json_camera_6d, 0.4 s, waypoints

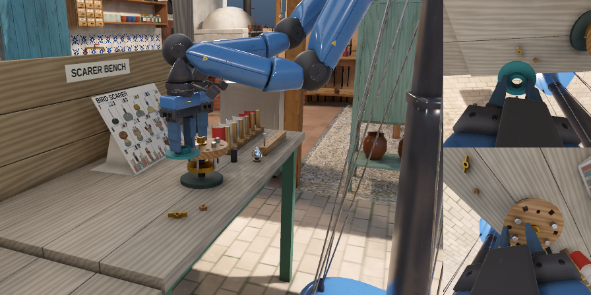R -71 -50 1209, 1 96 27, -64 -20 74, 35. L -95 -7 976, 2 96 28, 60 -23 77, 40. Base. Camera 464, -2 -96 -27
{"right": {"position": [-0.071, -0.050, 1.209], "rotation": [-0.768, 0.182, -0.614, -0.640, -0.203, 0.741], "gripper": 0.035}, "left": {"position": [-0.095, -0.007, 0.976], "rotation": [-0.799, -0.153, 0.581, 0.601, -0.230, 0.766], "gripper": 0.040}, "base": [0.000, 0.000, 0.000]}

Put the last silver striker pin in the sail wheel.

{"right": {"position": [-0.003, -0.065, 1.208], "rotation": [-0.879, 0.147, -0.455, -0.477, -0.235, 0.847], "gripper": 0.035}, "left": {"position": [-0.095, -0.008, 0.976], "rotation": [-0.799, -0.153, 0.581, 0.601, -0.229, 0.766], "gripper": 0.029}, "base": [0.000, 0.000, 0.000]}
